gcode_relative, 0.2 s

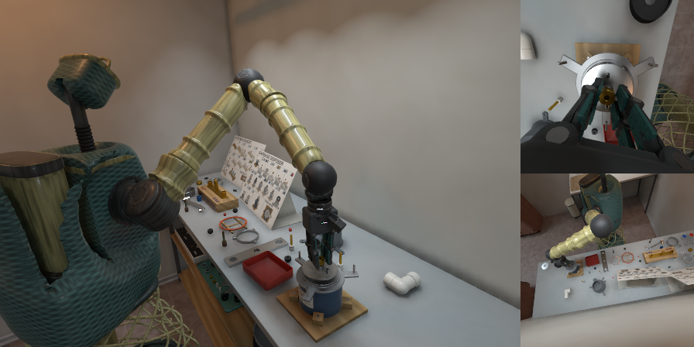R 216 -688 173, 0 0 -100, -69 73 0, 24. Base. Camera -473 -921 667, 82 48 -32, 49 -87 -7

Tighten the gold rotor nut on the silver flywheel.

G91 G1 X-0.8 Y-0.4 Z1.0 A0.0 B-0.3 C-22.8 S11.7
